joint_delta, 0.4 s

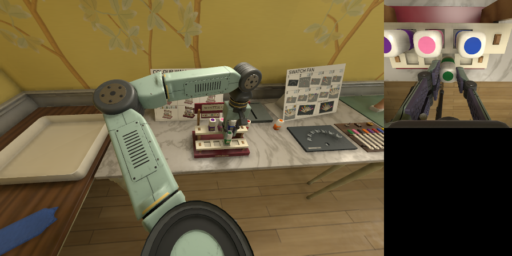R joints -44 108 79 115 68 92 99, 629 -124 133, -2 -1 -100, 15 -99 1, 28. Torso joints 617. Base. Camera 237 7 548, 70 6 -72, 9 -100 0

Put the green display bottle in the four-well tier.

R505495509493504498499472 B500500500
